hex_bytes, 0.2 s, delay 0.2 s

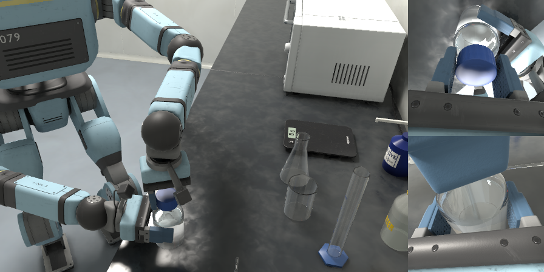R -70 627 553, 99 9 -6, -6 0 -100, 68. L -74 553 553, 0 100 0, -97 0 -23, 49. Camera 686, 1 58 82, 100 -1 0

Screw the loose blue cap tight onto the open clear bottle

8008008008008008006778007FA8027FE7FC6995BE
